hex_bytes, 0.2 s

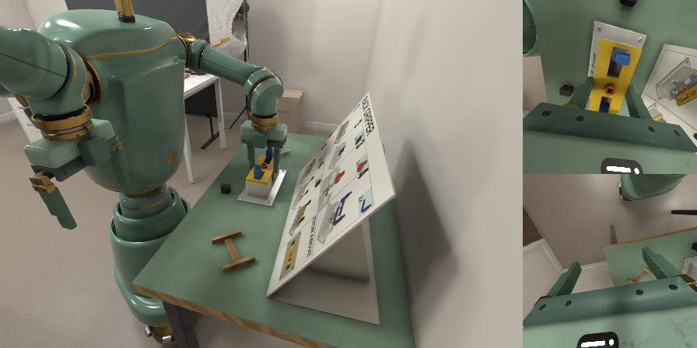R -279 281 361, 0 100 0, 29 0 96, 110. L 5 387 635, 0 100 0, 95 0 -30, 57. Base. Camera 1254, 0 55 84, 100 1 0

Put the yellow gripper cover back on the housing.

8008008008008008000008008007CD800800800921800800800
